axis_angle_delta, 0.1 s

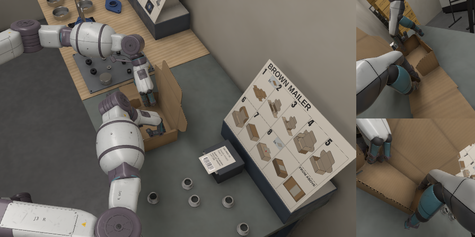R 710 -71 57, -8 -14 -99, 99 -10 -6, 73, tips 22 -6 153, 19 120 155, 9 55 93. L 783 128 23, 8 -10 -99, 8 99 -10, 0, tips 18 -51 151, 30 -66 156, 6 -72 156. Base. Camera 488 -784 1201, 26 53 -81, 90 -44 0

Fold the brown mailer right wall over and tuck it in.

right position: 0.3 -0.1 -1.8; rotation: 0.87 -0.45 -0.21 3.1; gripper: 7.4; index: -0.1 0.3 -0.1; middle: 0.0 0.0 0.0
left position: 0.0 0.4 -2.4; rotation: 0.64 0.74 -0.20 0.9; gripper: 0.0; thumb: 0.3 -0.2 0.0; index: -0.1 0.7 -0.3; middle: 0.0 0.6 -0.2
